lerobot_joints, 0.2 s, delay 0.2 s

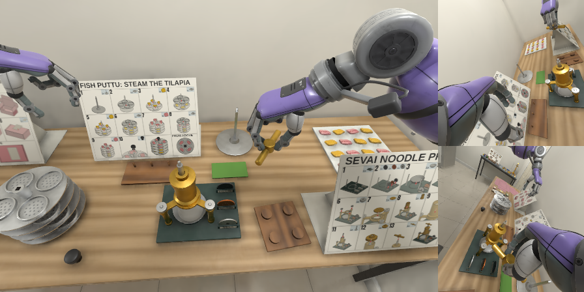R joints 71 53 -49 123 91 -77 -12, 364 -101 333, 0 -1 -100, 26 96 -1, 16, tips 16 31 124, 24 62 125, 7 62 125, -10 43 55. L joints 103 77 -83 92 113 -69 -38, 449 357 363, 0 0 -100, -64 77 0, 52, tips 15 -13 125, 24 -80 125, 6 -80 125, -10 -40 66. Torso joints 528. Base. Head 0 48. Camera 96 2 622, 67 0 -74, 0 -100 0
{"right_j1.pos": 70.7, "right_j2.pos": 53.2, "right_j3.pos": -49.0, "right_j4.pos": 123.2, "right_j5.pos": 91.5, "right_j6.pos": -77.0, "right_j7.pos": -11.6, "right_grip.pos": 17, "right_thumb_x.pos": 16.0, "right_thumb_y.pos": 31.1, "right_thumb_z.pos": 123.9, "right_index_x.pos": 24.4, "right_index_y.pos": 61.8, "right_index_z.pos": 125.0, "right_middle_x.pos": 6.8, "right_middle_y.pos": 62.1, "right_middle_z.pos": 125.3, "right_ring_x.pos": -9.9, "right_ring_y.pos": 42.9, "right_ring_z.pos": 55.3, "left_j1.pos": 103.0, "left_j2.pos": 77.3, "left_j3.pos": -83.3, "left_j4.pos": 92.1, "left_j5.pos": 113.0, "left_j6.pos": -69.3, "left_j7.pos": -37.6, "left_grip.pos": 54, "left_thumb_x.pos": 15.1, "left_thumb_y.pos": -12.9, "left_thumb_z.pos": 124.6, "left_index_x.pos": 24.1, "left_index_y.pos": -79.7, "left_index_z.pos": 125.3, "left_middle_x.pos": 6.0, "left_middle_y.pos": -80.2, "left_middle_z.pos": 125.4, "left_ring_x.pos": -10.1, "left_ring_y.pos": -40.0, "left_ring_z.pos": 65.9, "t1.pos": 528.3, "forward.pos": 0.0, "left.pos": 0.0, "turn_left.pos": 0.0, "pan.pos": 0.0, "tilt.pos": 48.0}

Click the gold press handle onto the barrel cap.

{"right_j1.pos": 70.6, "right_j2.pos": 53.5, "right_j3.pos": -48.9, "right_j4.pos": 123.3, "right_j5.pos": 91.7, "right_j6.pos": -76.8, "right_j7.pos": -11.8, "right_grip.pos": 1, "right_thumb_x.pos": 17.5, "right_thumb_y.pos": 49.8, "right_thumb_z.pos": 117.6, "right_index_x.pos": 23.2, "right_index_y.pos": 55.1, "right_index_z.pos": 123.0, "right_middle_x.pos": 5.8, "right_middle_y.pos": 48.9, "right_middle_z.pos": 119.2, "right_ring_x.pos": -9.9, "right_ring_y.pos": 42.5, "right_ring_z.pos": 55.7, "left_j1.pos": 103.1, "left_j2.pos": 77.2, "left_j3.pos": -83.3, "left_j4.pos": 92.3, "left_j5.pos": 112.7, "left_j6.pos": -69.3, "left_j7.pos": -37.2, "left_grip.pos": 54, "left_thumb_x.pos": 15.0, "left_thumb_y.pos": -12.9, "left_thumb_z.pos": 124.6, "left_index_x.pos": 24.1, "left_index_y.pos": -79.1, "left_index_z.pos": 125.3, "left_middle_x.pos": 6.0, "left_middle_y.pos": -80.1, "left_middle_z.pos": 125.4, "left_ring_x.pos": -10.1, "left_ring_y.pos": -40.0, "left_ring_z.pos": 65.7, "t1.pos": 528.3, "forward.pos": -6.7, "left.pos": 23.5, "turn_left.pos": 2.6, "pan.pos": 0.0, "tilt.pos": 48.0}
